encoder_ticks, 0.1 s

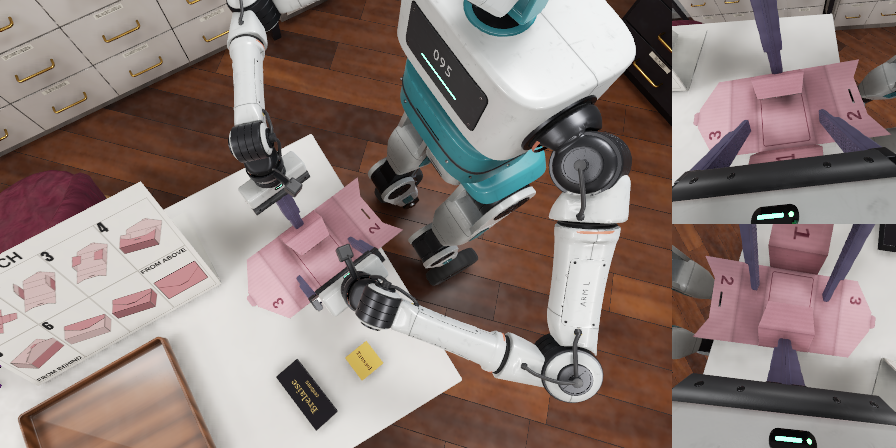R joints 71 24 -80 94 -98 78 -33, 445 0 872, -5 31 -95, 99 16 0, 0. L joints 44 53 -57 111 -97 63 -35, 427 112 858, 9 -57 -81, -99 -16 0, 128. Torso joints 375. Base. Camera 482 313 1793, -11 -27 -95, -88 48 -3
2855,2323,1140,3114,938,2932,1678,0,2546,2649,1394,3314,945,2765,1646,128,375,0,0,2048

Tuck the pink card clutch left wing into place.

2825,2414,1192,3137,1005,2896,1589,40,2542,2646,1389,3309,937,2762,1643,128,374,0,0,2048
